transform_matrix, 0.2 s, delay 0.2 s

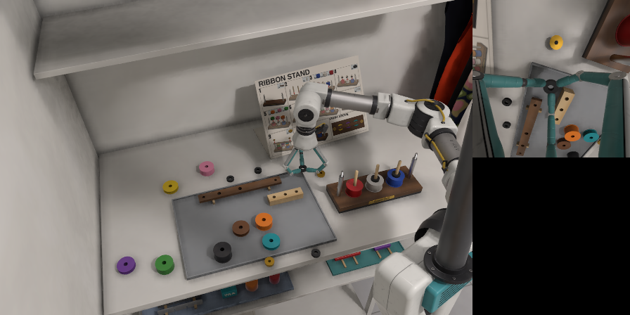R 611 -157 49, 1 0 -100, -86 52 -1, 22, tips 0 -18 166, 15 9 166, -15 9 167. Base. Camera -144 538 1133, 62 -36 -70, -55 -83 -7
matrix: -0.516 -0.856 0.006 0.611 -0.856 0.516 -0.001 -0.157 -0.002 -0.006 -1.000 0.049; gripper: 0.022; thumb: 0.000 -0.018 0.166; index: 0.015 0.009 0.166; middle: -0.015 0.009 0.167
base: 0.000 0.000 0.000

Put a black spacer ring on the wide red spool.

matrix: -0.424 -0.906 0.001 0.546 -0.906 0.424 -0.008 -0.209 0.007 -0.004 -1.000 0.116; gripper: 0.008; thumb: 0.000 -0.013 0.164; index: 0.008 0.005 0.163; middle: -0.008 0.004 0.164
